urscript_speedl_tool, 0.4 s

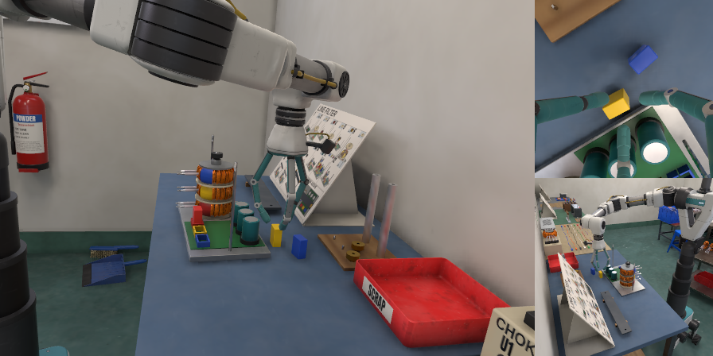R 53 311 796, -1 100 0, -73 0 -68, 38, tips 0 -26 199, 22 13 199, -22 13 200. Base. Camera 373, 2 27 96, 100 -9 0

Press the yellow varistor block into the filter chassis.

speedl(in_tool([-0.006, -0.003, 0.024, 0.00, 0.00, 0.00]), a=5)
rq_move(199)
set_thumb([0.000, 0.000, 0.000])
set_index([0.000, 0.000, 0.000])
set_middle([0.000, 0.000, 0.000])
set_base([0.000, 0.000, 0.000])
